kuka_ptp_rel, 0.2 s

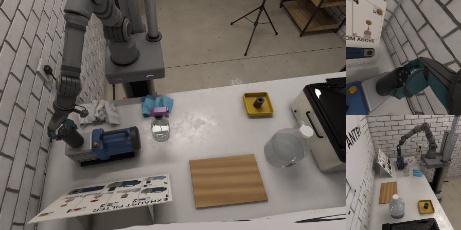R joints 18 20 -2 106 -43 34 74, 491 -216 229, 0 1 -100, 48 -88 -1, 51, tips 12 7 105, 18 71 105, 3 70 105. Torso joints 594. Base. Camera 882 143 923, -51 6 -86, 14 99 -2

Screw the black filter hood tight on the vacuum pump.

PTP_REL {A1 -4.73, A2 7.35, A3 -2.59, A4 -10.90, A5 4.75, A6 17.58, A7 16.47}
GRIP(35.8)
